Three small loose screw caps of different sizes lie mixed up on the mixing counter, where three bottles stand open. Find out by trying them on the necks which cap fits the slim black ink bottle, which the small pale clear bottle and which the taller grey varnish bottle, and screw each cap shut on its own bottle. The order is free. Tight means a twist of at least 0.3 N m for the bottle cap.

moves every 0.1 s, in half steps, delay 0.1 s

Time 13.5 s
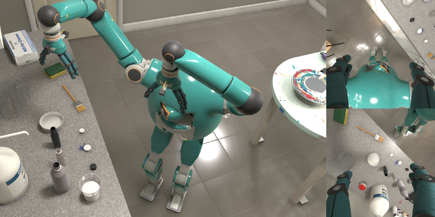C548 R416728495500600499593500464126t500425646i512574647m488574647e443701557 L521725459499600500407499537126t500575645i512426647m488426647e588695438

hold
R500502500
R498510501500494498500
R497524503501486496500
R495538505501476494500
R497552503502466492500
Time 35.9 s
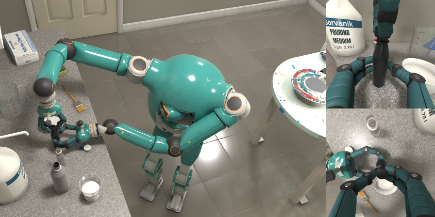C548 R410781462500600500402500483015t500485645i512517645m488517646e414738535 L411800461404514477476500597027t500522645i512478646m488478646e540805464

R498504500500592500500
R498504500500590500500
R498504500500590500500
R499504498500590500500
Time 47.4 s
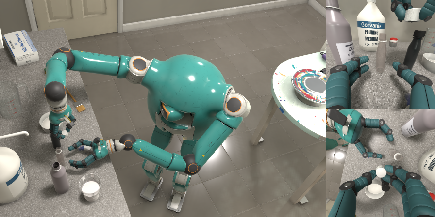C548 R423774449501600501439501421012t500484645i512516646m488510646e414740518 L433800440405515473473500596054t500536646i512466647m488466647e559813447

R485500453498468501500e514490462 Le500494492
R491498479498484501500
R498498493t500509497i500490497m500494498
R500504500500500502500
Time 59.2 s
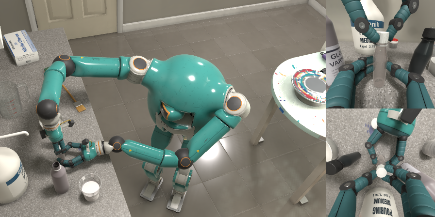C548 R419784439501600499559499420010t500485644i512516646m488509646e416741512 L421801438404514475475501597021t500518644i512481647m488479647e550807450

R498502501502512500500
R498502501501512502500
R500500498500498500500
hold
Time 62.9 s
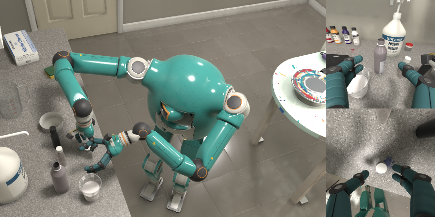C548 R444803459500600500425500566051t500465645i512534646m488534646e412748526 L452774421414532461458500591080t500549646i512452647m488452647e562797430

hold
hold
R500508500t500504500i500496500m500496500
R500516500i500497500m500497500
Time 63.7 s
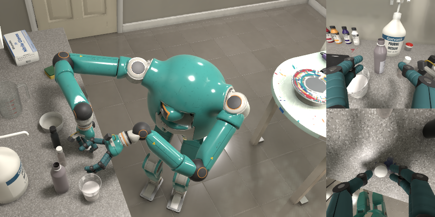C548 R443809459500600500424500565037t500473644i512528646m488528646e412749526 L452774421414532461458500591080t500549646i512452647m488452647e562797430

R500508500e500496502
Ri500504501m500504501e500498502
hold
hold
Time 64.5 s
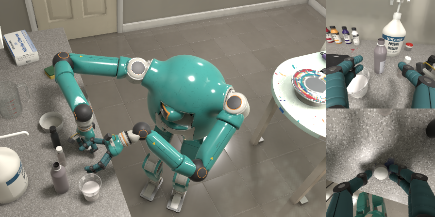C548 R443810459500600500424500565036t500473645i512526646m488526646e412749526 L452774421414532461458500591080t500549646i512452647m488452647e562797430

Rt500504500i500496500m500496500
R500500500t500504500i500496500m500496500
Rt500504500i500496500m500496500
Rt500504500i500496500m500496500
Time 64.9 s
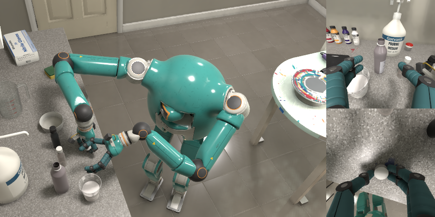C548 R444810459500600500424500565027t500478645i512522646m488522646e412750526 L452774421414532461458500591080t500549646i512452647m488452647e562797430

Rt500499500i500501500m500496500
Rt500502500i500498500m500499500
Rt500509497i500494498m500496498
Rt500513496i500491498m500494498
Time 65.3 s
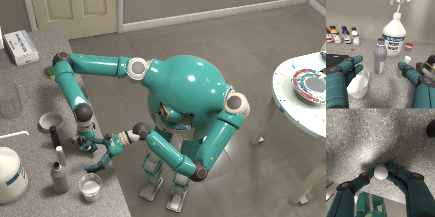C548 R444810459500600500424500565024t500479646i512521647m488520646e412750526 L452774421414532461458500591080t500549646i512452647m488452647e562797430

Rt500511496m500493498
Rm500492498
Ri500491497
R500494500500498500500 L489506493500504498500
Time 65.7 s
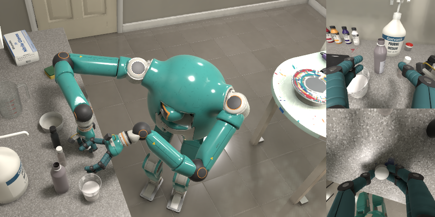C548 R444810459500600500424500565023t500481645i512521647m488520646e412750526 L452774421414532461458500591080t500549646i512452647m488452647e562797430

R500482498500496500500 L477512486500506498500
R498456493500486500500 L464518480500506498500
R495430488500474500500 L455522480500506498500
R492406483500456500500 L461522484
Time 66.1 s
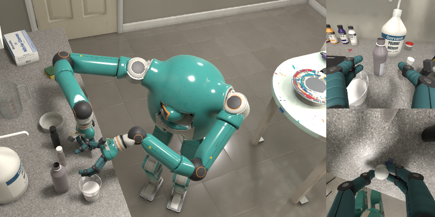C548 R443803458500600500420500559023t500480645i512521646m488520646e412748526 L446776418413534464462500592080t500549646i512452647m488452647e561796430

R491388477500444500500 L474516489
R490380475502438500500e512468460 L487506495
R490382473502436500500t500511496i500490497m500491497 L496502499
R490388468500436500500t500513495i500489497m500490497e518458453
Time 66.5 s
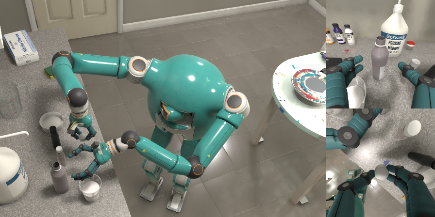C548 R441779454500600500402500522023t500480645i512521646m488520646e413743520 L441779416413534465463500593080t500549646i512452647m488452647e558794432

R486406459502436500500t500514494i500488496m500489496e523452452
R477430438500436500500e528450445 Le502496499
R471460418500434500500t500514495e534456439 Le503496497
R465486402500432500500e541466428 Le501502494
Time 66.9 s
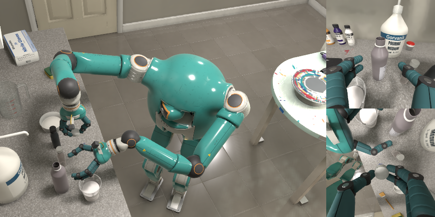C548 R437761443501600501403501475022t500481645i512521646m488519646e418733510 L441779416413534465463500593080t500549646i512452647m488452647e559793432

R461490395500432502500e551466422 Le500498494
R462494399500436502500e558470418 L500498500e496504499
R466496407498442501500e563482417
R472498425498454501500
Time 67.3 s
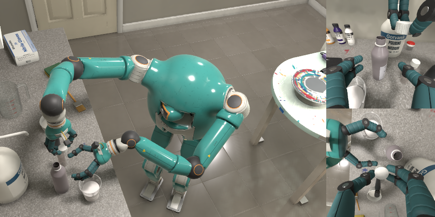C548 R429759422501600501426502433022t500481645i512521646m488519646e429726493 L441779416413534465463500593080t500549646i512452647m488452647e558794431

R479500445498466501500
R489504470500480502500
hold
Rt500510496i500491497m500492498
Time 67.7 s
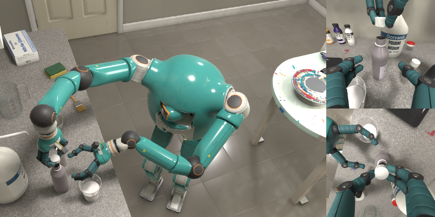C548 R426758412500600501442501419022t500481645i512521646m488519646e440726480 L441779416413534465463500593080t500549646i512452647m488452647e558794432

Rt500509497m500493498
hold
hold
R498500500 L493506496t500495500i500505500m500505500
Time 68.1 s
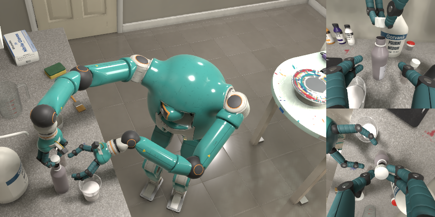C548 R426758412500600501442500419023t500480645i512521646m488519646e440726480 L441779416413534465463500593080t500549646i512452647m488452647e558794432

R496500499 L481512493498500500500
R496502499 L468522488498500501500i500505500
R496502499498500500500 L459528483499500504500t500498500i500503500m500503500
L457526481t500501500i500501500m500501500
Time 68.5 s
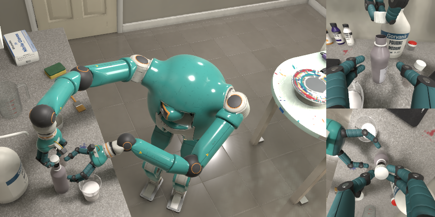C548 R425758412500600500442500419023t500480645i512521646m488519646e440726480 L436783414413533464463500593071t500544646i512457647m488456647e556794433

L463520484t500495500i500504500m500505500
L472514489t500499500i500501500m500501500
L483508494t500494500i500505500m500505500
L492502498t500501500i500499500m500499500
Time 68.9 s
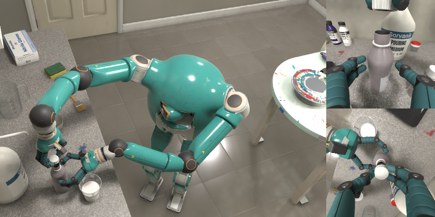C548 R425758412500600500442500419023t500480645i512521646m488519646e440726480 L428787411412532465463500593065t500541646i512460647m488460647e551791436

L498500500
hold
hold
Lt500496500i500504500m500504500
L498500500498500501500t500495500i500505500m500505500
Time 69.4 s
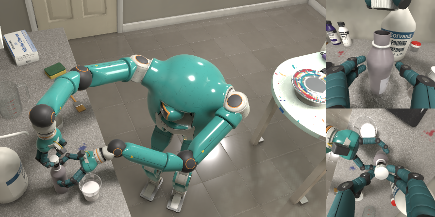C548 R425758412500600500442500419023t500480645i512521646m488519646e440726480 L428787411412532465463500593067t500542646i512459647m488459647e550791436

Lt500495500i500505500m500505500
Lt500495500i500505500m500505500
Lt500495500i500505500m500505500
Lt500495500i500505500m500500499
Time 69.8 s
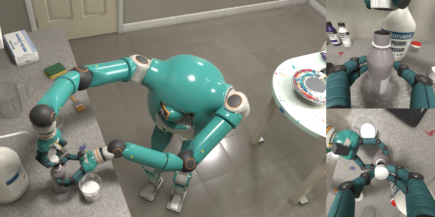C548 R425758412500600500442500419023t500480645i512521646m488519646e440726480 L428787411412531464463501593055t500536646i512465647m488464647e550792437

Lt500499500i500505500m500499500
L500504500t500494499i500504499m500505499
Lt500483496i500512498m500514498
L500504500t500473491i500520495m500522495
Lt500471490i500522494m500522495
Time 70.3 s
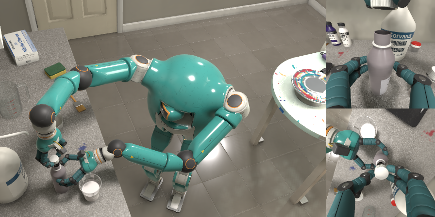C548 R425758412500600500442500419023t500480645i512521646m488519646e440726480 L428787411412531464463501593051t500534646i512467647m488466646e550792437

Lt500471490i500524493m500524494
hold
R500502500
R502514500502502500500 L500506498
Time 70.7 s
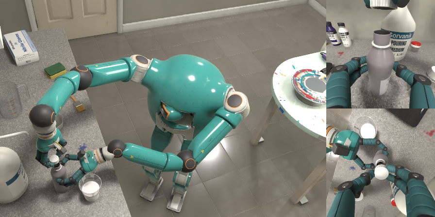C548 R425758412500600500442500419023t500480645i512521646m488519646e440726480 L428787411412531464463501593049t500532645i512467647m488466646e550792437

R501526502
R501530502
R500526500 L500508498
R500514500 L500508498
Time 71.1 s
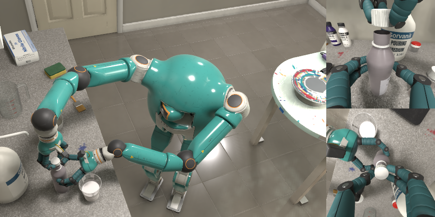C548 R425764412500600501441500419023t500480645i512521646m488519646e437728481 L428787411412531464463501593049t500532645i512467646m488466646e550792437

hold
hold
hold
R499502498
R499504498
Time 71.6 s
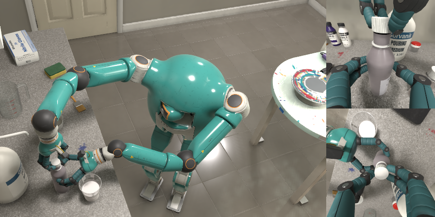C548 R425765412500600500441500419023t500480645i512521646m488519646e436729482 L428787411412531464463501593049t500532645i512467647m488466646e551792437

R499508498
R500510500
R500512500
R500512500
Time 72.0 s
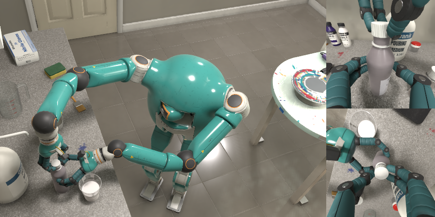C548 R425766412500600501441500419023t500480645i512521646m488519646e436730482 L428787411412531464463501593049t500532645i512467646m488466646e551792437

R500512500
R498510500
R500500500t500512496m500492498
R498500500t500513495i500490497m500491497
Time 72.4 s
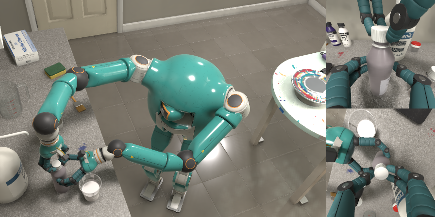C548 R425768412500600500441500419022t500480645i512520646m488519646e435730482 L428787411412531464463501593049t500532645i512467646m488466646e550792437

hold
hold
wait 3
R498502500500516500500t500520492i500484495m500486495
R500502500500538500500t500523490i500482494m500484494
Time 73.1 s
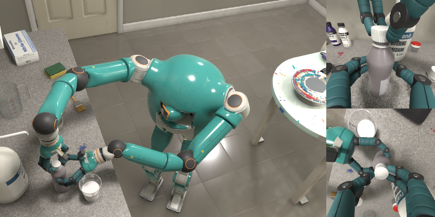C548 R425768412500600500440500420022t500480645i512520646m488519646e435730482 L428787411412531464463501593049t500532645i512467646m488466646e550792437

R500504500500562500500m500484494
R500504500500580500500t500525488i500480493m500482493 L500508498
R500502500500588500500
R500502500500590500500
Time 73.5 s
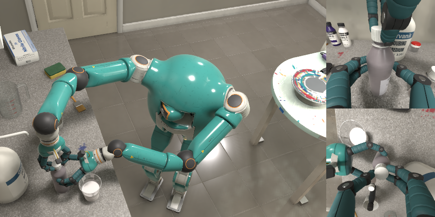C548 R426768412500600500413500450021t500481645i512520646m488518645e435730483 L428787411412531464463501593049t500532645i512467646m488466646e550792437

R500504500500590500500
R500504500500590500500
R500504500500590500500
R498502500500590500500
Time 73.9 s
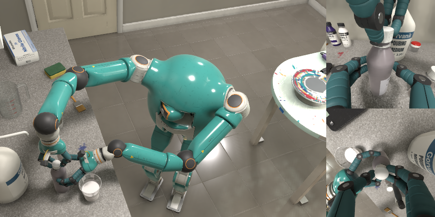C548 R426768412500600500401500514021t500481645i512520646m488518645e435730483 L428787411412531464463501593049t500532645i512467646m488466646e550792437

R499504498500590500500
R499504498500590500500
R500504500500590500500
R498504500500590500500
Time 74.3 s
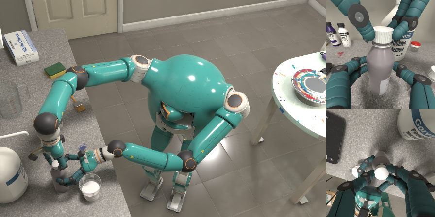C548 R426768412500600499431500572021t500481645i512520646m488518645e435729483 L428787411412531464463501593049t500532645i512467646m488466646e550792437

R499504498500590498500
R499504498500590498500
R499504498502590500500
R499504498502590500500 L499510496
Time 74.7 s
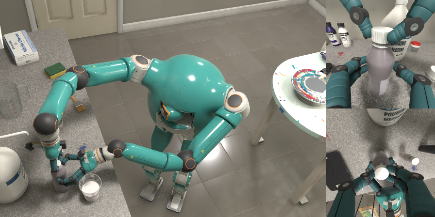C548 R426768411500600499490501600021t500481645i512520646m488518645e435729483 L428787411412531465463501593049t500532645i512468646m488466646e550792437

R500504498500590500500
R500504500500590500500
R498504500500590500500
R499504498500590500500
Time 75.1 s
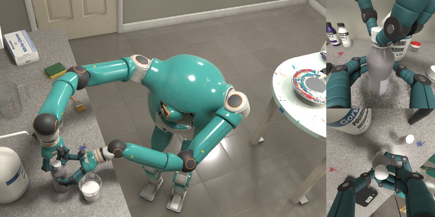C548 R426768411500600499561501579021t500481645i512520646m488518645e436729483 L428787411412530465463501593049t500532645i512468646m488466646e550792437

R500504498502590500500
R500504500502588500500
R500504500500580500500
R500504500500568500500
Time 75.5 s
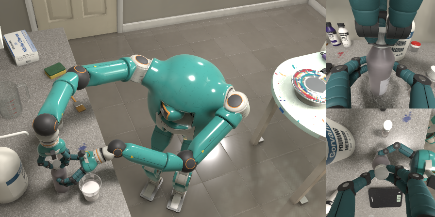C548 R425768411500600500594500533021t500481645i512520646m488518645e436728482 L428787411412531464463501593049t500532645i512467646m488466646e551792437

R500504498500542500500
hold
hold
hold
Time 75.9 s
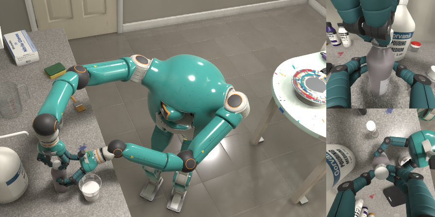C548 R425768411500600500600500501021t500481645i512520646m488518645e436728482 L428787411412530464463501593049t500532645i512467646m488466646e551792437

R500504498500520500500
R500504498500542500500
R500504500500550500500
R500502500500546500500
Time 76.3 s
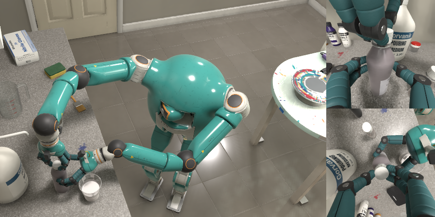C548 R425768411499600500598500481021t500481645i512520646m488518645e436728483 L428787411412531464463501593049t500532645i512467646m488466646e551792437

R500502498500542500500
R500502498500538500500 Lt500473492
R500502498500534500500
R500502498500532500500
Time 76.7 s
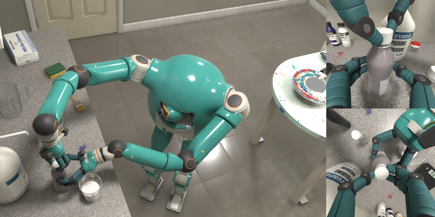C548 R425768411499600500589500455021t500481645i512520646m488518645e436728483 L428787411412531465463501593048t500532645i512467646m488466646e551792437

R500502498500532500500
R500502498500530500500
R500502498500522500500
R499502498500514500500
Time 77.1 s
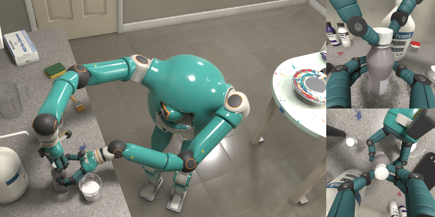C548 R425768411500600500577500436021t500481645i512520646m488518645e436727483 L428787411411531465464501593048t500532645i512467646m488466646e551792437

R499502498500512500500
R500502498500512500500
R500502498500512500500
R500502500500512500500
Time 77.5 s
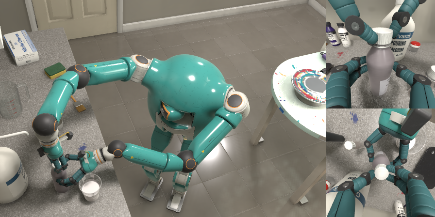C548 R425768411500600500571500430021t500481645i512520646m488518645e436727483 L428787411411531465464501593048t500532645i512467647m488466646e551792437

R498502500500512500500
R499502498500512500500
R498500500500500500500
R498500500
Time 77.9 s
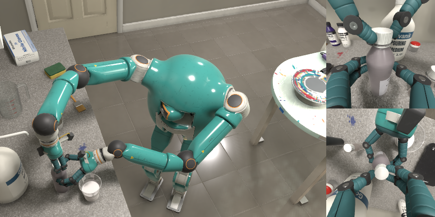C548 R425768411500600500566500425021t500481645i512520646m488518645e436727483 L428787411411531465464501593048t500531645i512467647m488466646e551792437

hold
L500508498
hold
Rt500524489i500481493m500483494 Lt500475492i500523493m500523494
R500502500500498500500t500512496i500491498m500492498 L500506498t500488497i500511498m500511498
R500502500500490500500t500499500i500500501m500499500 L500502498t500501500i500499500m500500501
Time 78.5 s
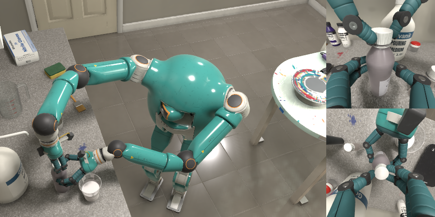C548 R425768411500600500568500427021t500481645i512520646m488518645e436727483 L428787411411531465464501593048t500531645i512467647m488466646e551792437

R498502500500484500500t500498500i500501500m500501500 L500500498t500502500i500498500m500498500
R498502500500482500500t500498500i500502500m500502500 Lt500502500i500497500m500497500
R500502500500486500500t500497499i500504499m500504499 Lt500502500i500496500m500496500
Rt500491500i500509500m500510500 Lt500509500i500492500m500492500
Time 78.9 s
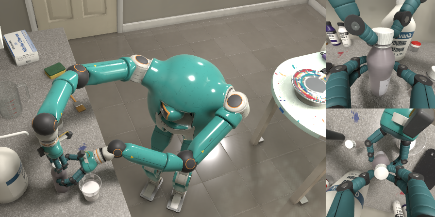C548 R425768411500600499576500435026t500478645i512522647m488520646e436727483 L428787411412531465463501593054t500535645i512465647m488463647e550792437

R500498498t500485500i500515500m500516500 L500498500t500516500i500488500m500488500
R500492498i500511500m500512501 Lt500513501m500491500
R502478500t500493500i500506500 L509494504t500506501
R502462500 L521486507t500501500
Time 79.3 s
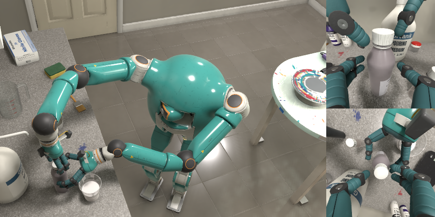C548 R425768411500600499577500437051t500465645i512534647m488533646e436727483 L428787411412531464463501593077t500548645i512455647m488453647e550792437

R513452505 L538476512
R527454509 L551466519
R541458517 L559460521
R554466522 L558460523e533506477
